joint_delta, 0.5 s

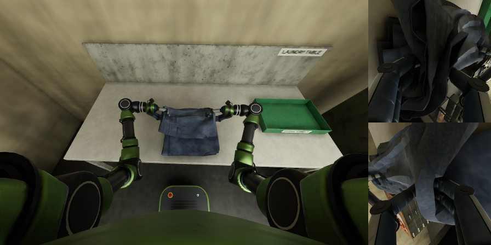R joints 20 14 93 88 -102 107, 551 -175 184, 11 70 -71, -10 -70 -70, 8, tips 0 -21 145, 12 4 147, -12 5 147. L joints 12 17 90 88 -101 105, 560 112 183, 3 -70 -71, 2 -71 70, 14, tips 0 20 145, 12 -12 147, -12 -10 147. Torso joints 658. Base. Head 0 57. Camera 101 -1 830, 54 0 -84, 0 -100 0

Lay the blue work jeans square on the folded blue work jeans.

R499505492499502497492t500515495i500487494m500488494 L501504493500501498486t500486495i500512495m500512495 B427476506 E501500
